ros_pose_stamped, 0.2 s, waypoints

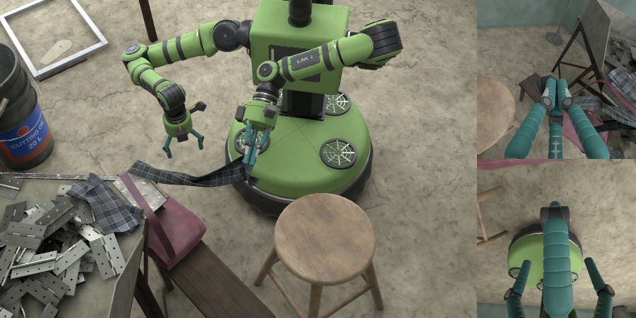R 353 -310 514, 0 0 -100, 0 -100 0, 102. L 545 -43 766, 92 -7 -39, 26 -64 72, 4. Camera 1305 186 1872, -56 -19 -81, -23 97 -7
right_pose: {position: {x: 0.3529, y: -0.3102, z: 0.5142}, orientation: {x: 1.000, y: 0.001, z: 0.000, w: 0.000}}
right_gripper: {position: 0.1019}
left_pose: {position: {x: 0.5455, y: -0.0429, z: 0.7665}, orientation: {x: 0.764, y: 0.335, z: 0.486, w: 0.259}}
left_gripper: {position: 0.0044}

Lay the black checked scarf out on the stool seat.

right_pose: {position: {x: 0.3529, y: -0.3103, z: 0.5143}, orientation: {x: 1.000, y: 0.001, z: 0.000, w: 0.000}}
right_gripper: {position: 0.1020}
left_pose: {position: {x: 0.5415, y: -0.0125, z: 0.8237}, orientation: {x: 0.772, y: 0.305, z: 0.526, w: 0.184}}
left_gripper: {position: 0.0061}
